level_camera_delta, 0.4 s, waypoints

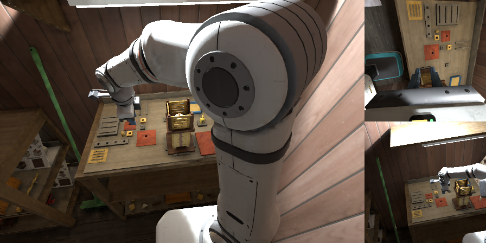R -191 438 433, -4 97 24, -13 -25 96, 25. Head -6 46. Camera 722, 0 72 69, 100 0 0

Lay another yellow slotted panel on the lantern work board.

R646467525474500496493 E500500
